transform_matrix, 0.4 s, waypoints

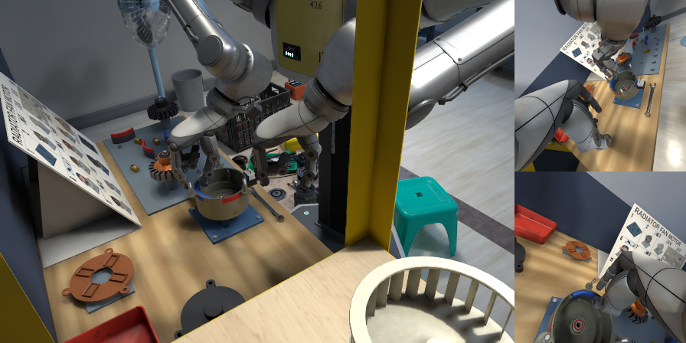R 595 123 96, 11 1 -99, 86 -51 9, 5, tips 16 35 134, 17 66 135, 7 46 79, -11 44 71. L 550 321 166, 0 0 -100, -58 82 0, 31, tips 13 -18 134, 16 -83 135, 7 -47 80, -11 -44 71. Base. Camera 930 704 553, -53 -63 -56, -72 69 -8
right matrix: 0.507 0.855 0.106 0.595 0.860 -0.510 0.005 0.123 0.059 0.089 -0.994 0.096; gripper: 0.005; thumb: 0.016 0.035 0.134; index: 0.017 0.066 0.135; middle: 0.007 0.046 0.079; ring: -0.011 0.044 0.071
left matrix: -0.817 -0.577 0.001 0.550 -0.577 0.817 -0.001 0.321 -0.001 -0.001 -1.000 0.166; gripper: 0.031; thumb: 0.013 -0.018 0.134; index: 0.016 -0.083 0.135; middle: 0.007 -0.047 0.080; ring: -0.011 -0.044 0.071
base: 0.000 0.000 0.000

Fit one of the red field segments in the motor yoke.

right matrix: 0.461 0.887 0.005 0.594 0.887 -0.461 0.001 0.118 0.004 0.004 -1.000 0.140; gripper: 0.012; thumb: 0.015 0.031 0.134; index: 0.016 0.070 0.135; middle: 0.007 0.047 0.080
left matrix: -0.817 -0.577 0.001 0.550 -0.577 0.817 0.000 0.321 -0.001 -0.001 -1.000 0.166; index: 0.017 -0.083 0.135; middle: 0.006 -0.047 0.080; ring: -0.011 -0.043 0.071
